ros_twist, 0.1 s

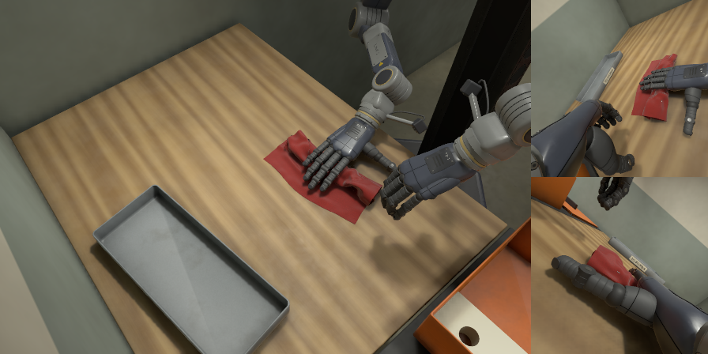R 487 36 779, 40 6 -91, 90 16 41, 96, tips 123 19 41, 26 143 96, 4 154 102, -18 145 97, -40 125 83. L 491 211 922, 0 0 -100, -87 50 0, 62, tips 15 -9 124, 21 -85 126, 4 -85 125, -13 -86 121, -28 -88 109. Base. Camera 927 405 1574, -32 -49 -81, -80 60 -5

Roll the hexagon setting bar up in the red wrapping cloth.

right_twist: {linear: {x: 0.000, y: 0.000, z: 0.000}, angular: {x: 0.00, y: 0.00, z: 0.00}}
right_gripper: {position: 0.096}
right_thumb: {thumb_x: 0.000, thumb_y: 0.000, thumb_z: 0.000}
right_index: {index_x: 0.000, index_y: 0.000, index_z: 0.000}
right_middle: {middle_x: 0.000, middle_y: 0.000, middle_z: 0.000}
right_ring: {ring_x: 0.000, ring_y: 0.000, ring_z: 0.000}
right_little: {little_x: 0.000, little_y: 0.000, little_z: 0.000}
left_twist: {linear: {x: 0.000, y: 0.000, z: 0.000}, angular: {x: 0.00, y: 0.00, z: 0.00}}
left_gripper: {position: 0.062}
left_thumb: {thumb_x: 0.000, thumb_y: 0.000, thumb_z: 0.000}
left_index: {index_x: 0.000, index_y: 0.000, index_z: 0.000}
left_middle: {middle_x: 0.000, middle_y: 0.000, middle_z: 0.000}
left_ring: {ring_x: 0.000, ring_y: 0.000, ring_z: 0.000}
left_little: {little_x: 0.000, little_y: 0.000, little_z: 0.000}
cmd_vel: {linear: {x: 0.000, y: 0.000}, angular: {z: 0.00}}
